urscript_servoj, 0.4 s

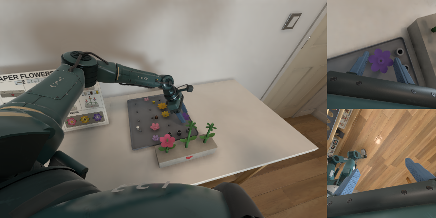R joints 121 1 82 108 59 87 70, 230 -542 1149, 0 0 -100, 0 -100 0, 110. L joints 87 37 -112 79 -61 45 -53, 548 135 881, 10 -49 -87, -98 -19 0, 59. Torso joints 426. Base. Head 26 44. Camera 103 36 1358, 65 31 -70, 44 -90 0
servoj([2.1060, 0.0147, 1.4352, 1.8784, 1.0246, 1.5199, 1.2252]) # right
rq_move(0) # right
servoj([1.5265, 0.6508, -1.9607, 1.3704, -1.0725, 0.7812, -0.9214]) # left
rq_move(118) # left
set_torso([0.426])
set_base([0.000, 0.000, 0.0000])
set_head([0.4525, 0.7696])

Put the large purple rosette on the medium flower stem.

servoj([1.7422, 0.6699, -1.9929, 1.6028, -1.1115, 0.8145, -0.6662]) # left
rq_move(127) # left
set_base([0.000, 0.000, -0.0004])
set_head([0.4512, 0.7691])
